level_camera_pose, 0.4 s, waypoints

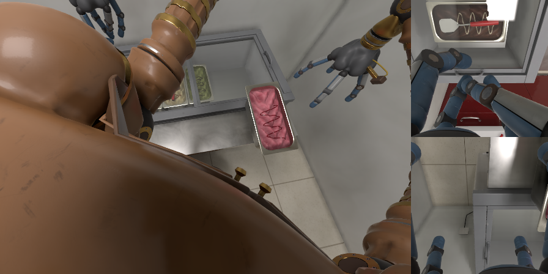R 495 465 410, 0 100 0, -82 0 57, 195, tips 0 -110 179, 109 0 179, 0 109 179, -109 0 179. L -370 375 585, 0 100 0, 82 0 -57, 0, tips 0 -24 164, 26 -3 179, -1 -29 181, -25 -3 179. Head 35 69. Camera 1523, 0 93 36, 100 0 0
R624616353500600500418500557195t500500500i500500500m500500500r500500500 L408594396500600500582500443000t500500500i500500500m500500500r500500500 E500500

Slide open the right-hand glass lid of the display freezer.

L407594396500600500582500443010t500521513i508504454m501495452r491502454
